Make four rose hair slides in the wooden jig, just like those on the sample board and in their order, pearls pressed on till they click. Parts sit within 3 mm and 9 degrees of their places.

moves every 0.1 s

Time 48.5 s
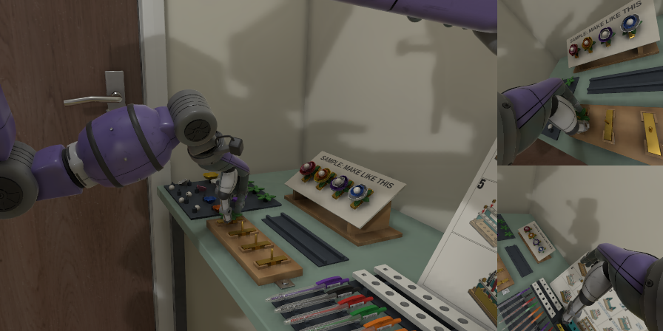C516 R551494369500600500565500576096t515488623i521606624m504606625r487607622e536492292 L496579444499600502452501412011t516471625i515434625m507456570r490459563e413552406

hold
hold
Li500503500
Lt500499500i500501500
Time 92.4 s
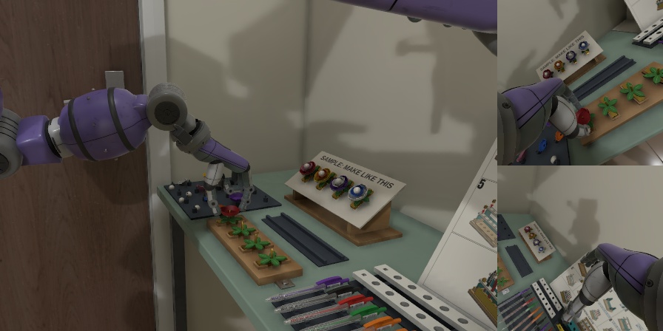C516 R551494369500600500565500576096t515488623i521606624m504606625r487607622e536492292 L495577445501600501409502460021t515478624i515428626m507456572r490460564e399543425

L500504500
L500503500
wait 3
Lt500499500i500501500
Lt501500500i500501500
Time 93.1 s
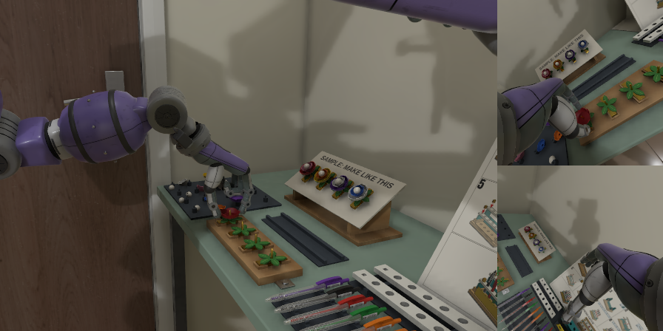C516 R551494369500600500565500576096t515488623i521606624m504606625r487607622e536492292 L495578445501600501409502460022t515479624i515428626m507456572r490460564e398543425

Lt500501500i500499500
Lt500502500i500498500
Lt500503500i500497500
Lt500505500i500495500
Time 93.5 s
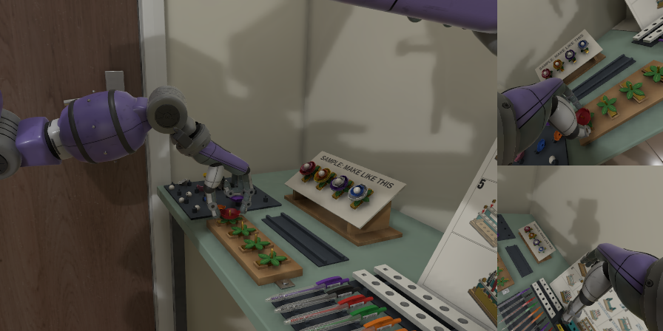C516 R551494369500600500565500576096t515488623i521606624m504606625r487607622e536492292 L495578445501600501409502460025t515480624i515425626m507456572r490460564e398543425

Lt500505500i500495500m500500501r500500501
Lm500500502r500500502
hold
hold
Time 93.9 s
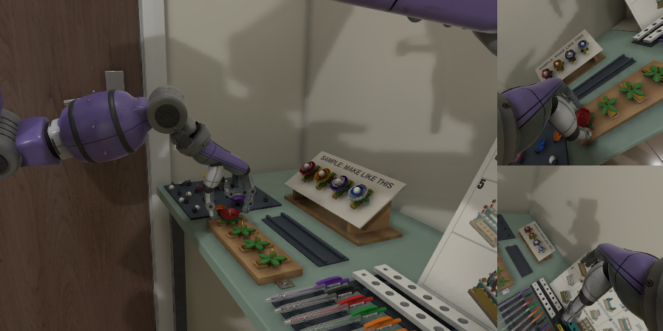C516 R551494369500600500565500576096t515488623i521606624m504606625r487607622e536492292 L495578445501600501409502460032t515485624i515421626m507456574r490460566e398543425

L500497500
L500492500
L499487505500498500500
L497485513500496500500
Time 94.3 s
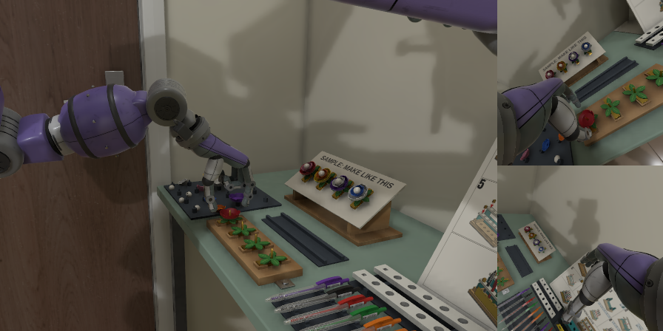C516 R551494369500600500565500576096t515488623i521606624m504606625r487607622e536492292 L494574446501600501409502458032t515485624i515421626m507456574r490460566e399542426

L494487524500494501500
L492491535500491501500
L491495542499489500500
L490497546499487500500
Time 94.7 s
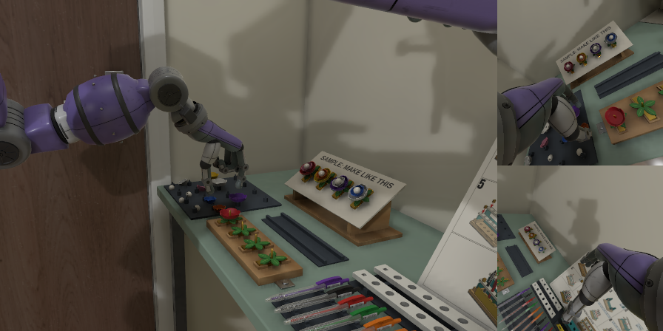C516 R551494369500600500565500576096t515488623i521606624m504606625r487607622e536492292 L491570462501600500416501445032t515485624i515421626m507456574r490460566e399540430

L489498547500487500500
L489499547501487500500
L489500546500488500500
L489500548500487500500
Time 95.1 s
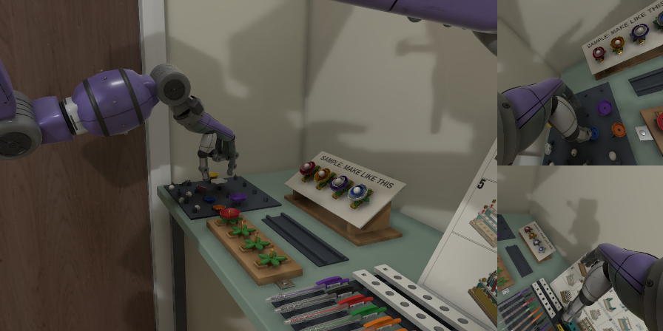C516 R551494369500600500565500576096t515488623i521606624m504606625r487607622e536492292 L486570482501600500428500431032t515485624i515421626m507456574r490460566e401537434

L489501547500487500500
L489501547501487501500
L490501546501488500500
L490503544501489500500
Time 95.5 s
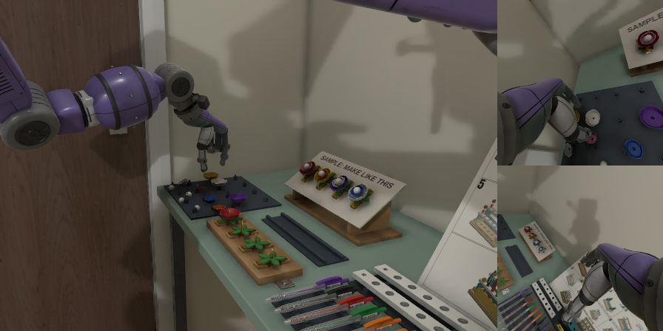C516 R551494369500600500565500576096t515488623i521606624m504606625r487607622e536492292 L482571502500600499442500418032t515485624i515421626m507456574r490460566e406533439

L491507536500491500500
L493510528501492500500
L496512518501494500500
L499511508
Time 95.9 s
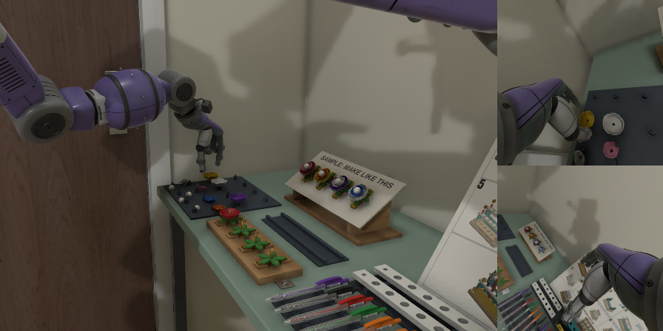C516 R551494369500600500565500576096t515488623i521606624m504606625r487607622e536492292 L479575513500600499451500413032t515485624i515421626m507456574r490460566e411531442

L500508502
hold
L500501500
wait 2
L501502500
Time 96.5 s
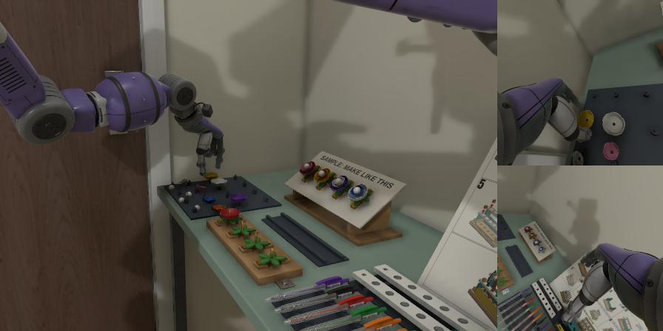C516 R551494369500600500565500576096t515488623i521606624m504606625r487607622e536492292 L480576513500600500451500413032t515485624i515421626m507456574r490460566e412531441

L501504500
L500506500
L500506500
L500506500
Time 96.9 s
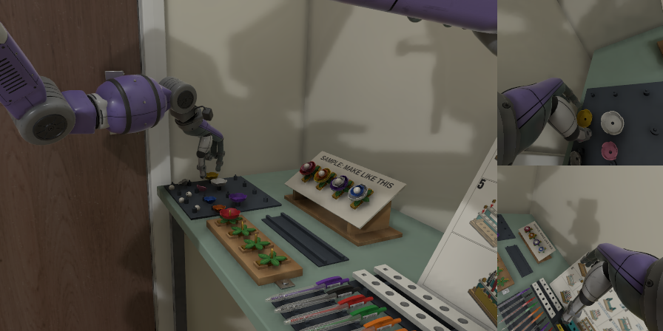C516 R551494369500600500565500576096t515488623i521606624m504606625r487607622e536492292 L480579513500600500451500413032t515485624i515421626m507456574r490460566e412531441

L500505500
L500504500
hold
hold
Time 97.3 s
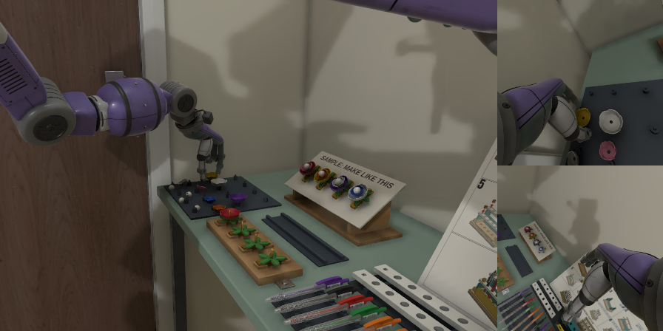C516 R551494369500600500565500576096t515488623i521606624m504606625r487607622e536492292 L480580513500600500451500413032t515485624i515421626m507456574r490460566e413532441

L500500500
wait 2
Lt500494500i500505500
hold
Lt500495500i500506500
Lt500496500i500506500
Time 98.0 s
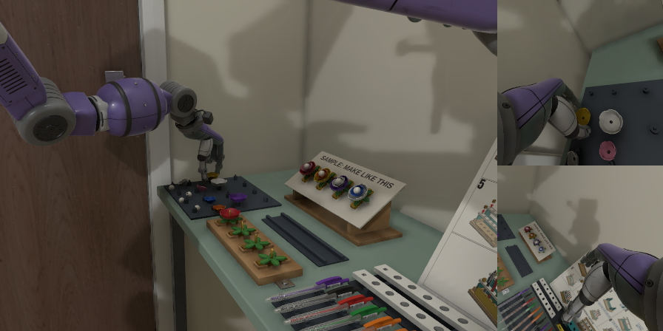C516 R551494369500600500565500576096t515488623i521606624m504606625r487607622e536492292 L480580513500600500451500413023t515480624i515427626m507456574r490460566e413532441

Lt500496500i500506500
Lt500499500i500504500
Li500502499m500500499
Lr500500499
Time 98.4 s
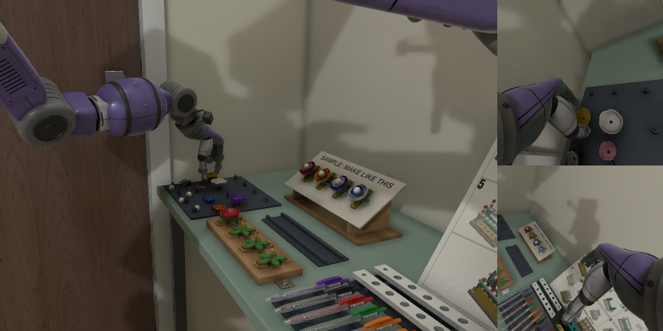C516 R551494369500600500565500576096t515488623i521606624m504606625r487607622e536492292 L480580513500600500451500413022t515480625i515429625m507456574r490460566e413532441

hold
Lm500500499
Lr500500499
hold
L500498500
L500494500
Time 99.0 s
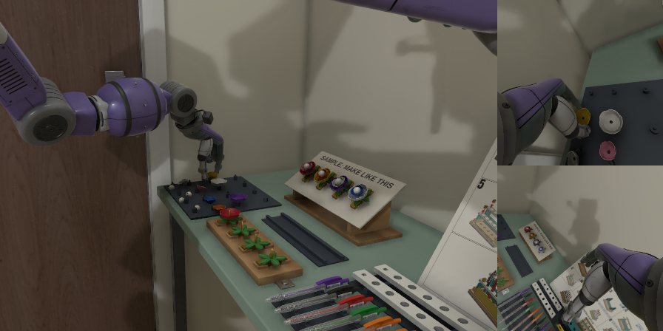C516 R551494369500600500565500576096t515488623i521606624m504606625r487607622e536492292 L480580513500600500451500413022t515480625i515429625m507456573r490460564e413532441

L500489497
L502483492
L505482483
L508484471
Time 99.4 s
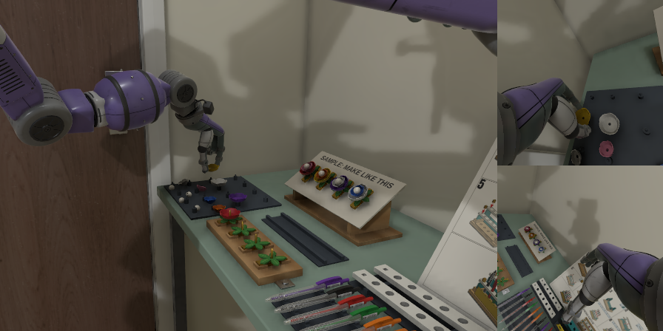C516 R551494369500600500565500576096t515488623i521606624m504606625r487607622e536492292 L481573509500600500451501413022t515480625i515429625m507456573r490460564e411532440

L511489460
L513493453
L514497450
L514500448
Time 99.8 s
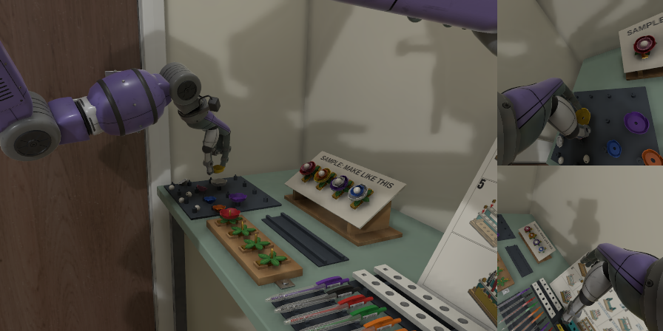C516 R551494369500600500565500576096t515488623i521606624m504606625r487607622e536492292 L486570490501600501451501413022t515480625i515429625m507456573r490460564e408538434

L514500449
L514501449
L514501447
L514500448
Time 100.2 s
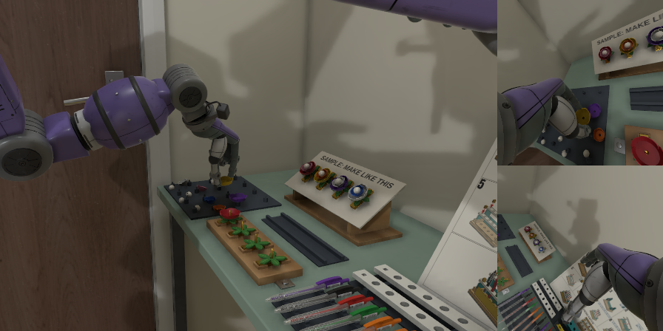C516 R551494369500600500565500576096t515488623i521606624m504606625r487607622e536492292 L491570468501600501451501413022t515480625i515429625m507456573r490460564e410544425

L514500448e510509481
L514500449e512508481
L514501451e513508480
L513502455
